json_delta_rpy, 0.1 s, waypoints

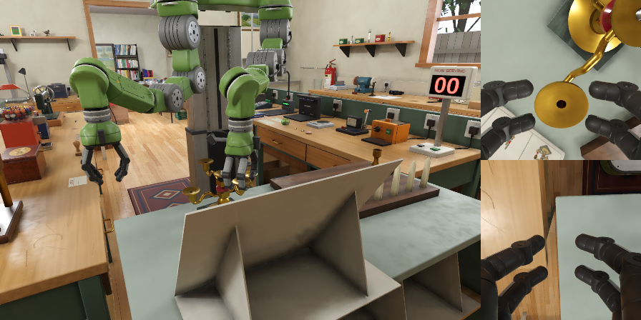R 372 -509 1030, 0 0 -100, 0 100 0, 29, tips 18 -23 147, 18 22 147, -18 22 147, -18 -22 147. L 542 -198 1001, 0 0 -100, -72 70 0, 48, tips 19 32 131, 18 -32 131, -18 -32 131, -18 32 131. Base. Camera 1176 -513 1321, -85 42 -33, 45 89 -2

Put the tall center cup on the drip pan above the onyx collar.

{"right": {"position": {"x": -0.4, "y": 0.4, "z": 0.3}, "rotation": {"roll": -0.1, "pitch": -0.1, "yaw": 0.0}, "thumb": {"thumb_x": 0.0, "thumb_y": -0.4, "thumb_z": -0.6}, "index": {"index_x": 0.0, "index_y": 0.1, "index_z": 0.0}, "middle": {"middle_x": 0.0, "middle_y": 0.1, "middle_z": 0.0}, "ring": {"ring_x": 0.0, "ring_y": -0.1, "ring_z": 0.0}}, "left": {"position": {"x": 0.2, "y": 0.5, "z": 17.7}, "rotation": {"roll": 0.0, "pitch": 0.1, "yaw": 0.5}, "thumb": {"thumb_x": 0.0, "thumb_y": -0.2, "thumb_z": 0.0}, "index": {"index_x": 0.0, "index_y": 0.1, "index_z": 0.1}, "middle": {"middle_x": 0.0, "middle_y": 0.1, "middle_z": 0.1}, "ring": {"ring_x": 0.0, "ring_y": -0.2, "ring_z": 0.0}}, "base": {"forward": 0.2, "left": 0.3, "turn_left": 0.0}}
